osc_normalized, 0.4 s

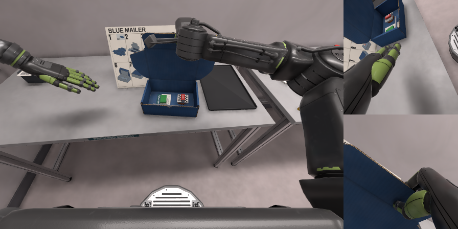R 617 -32 1095, 64 -1 -77, 77 0 64, 0, tips 15 37 124, 21 50 125, 5 49 124, -12 49 122, -28 51 109. L 442 393 983, -4 13 -99, -32 94 13, 29, tips 55 -104 74, 27 -143 97, 4 -153 102, -17 -145 98, -40 -122 85. Base. Head 0 52. Camera 98 2 1310, 61 0 -79, 0 -100 0

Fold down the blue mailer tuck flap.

[-0.043, 0.001, -0.003, -0.003, -0.359, -0.002, 1.00, 0.000, 0.000, 0.000, 0.000, 0.000, 0.000, 0.000, 0.000, 0.000, 0.000, 0.000, 0.000, 0.000, 0.000, 0.000, 0.000, 0.000, 0.000, 0.000, 0.000, 0.000, 0.39, 0.000, 0.000, 0.000, 0.000, 0.000, 0.000, 0.000, 0.000, 0.000, 0.000, 0.000, 0.000, 0.000, 0.000, 0.000, 0.000, 0.000, 0.000, 0.000, 0.000]
